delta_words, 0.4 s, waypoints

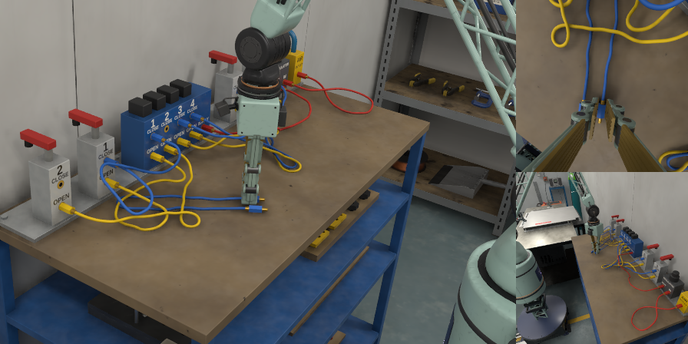R 50 796 1347, 0 100 0, -4 0 100, 15. Base. Camera 823, 4 48 87, 100 -9 0

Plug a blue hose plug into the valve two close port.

R left 18 up 59 away 14 ccw 26 close 15 B500500500
